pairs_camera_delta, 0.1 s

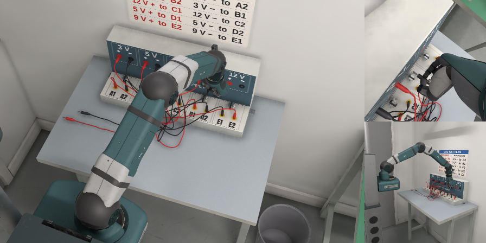R 97 -115 1723, -49 16 86, 78 51 35, 0, tips 19 34 107, 19 52 109, 7 45 63. Base. Camera 1517, 0 -55 -83

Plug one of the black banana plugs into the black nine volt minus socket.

position x=+6 y=-7 z=+6 rotation rx=+2.3 ry=+0.6 rz=-1.6 thumb thumb_x=+1 thumb_y=+13 thumb_z=-9 index index_x=+4 index_y=-16 index_z=-12 middle middle_x=+0 middle_y=+0 middle_z=+0
